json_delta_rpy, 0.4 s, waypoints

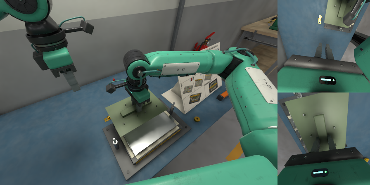R 430 -57 1012, 1 0 -100, 92 39 1, 27. L 423 136 1172, 0 0 -100, -92 -40 0, 13. Base. Head -10 45. Camera 135 -14 1399, 69 -12 -71, -17 -98 0

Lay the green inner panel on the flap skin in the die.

{"right": {"position": {"x": -39.1, "y": -44.0, "z": -49.8}, "rotation": {"roll": -0.4, "pitch": 0.6, "yaw": 0.5}, "grip": 0.01}, "left": {"position": {"x": 0.0, "y": -0.9, "z": 0.2}}, "base": {"forward": 0.0, "left": 0.2, "turn_left": 0.0}, "head": {"pan": 0.1, "tilt": 0.0}}
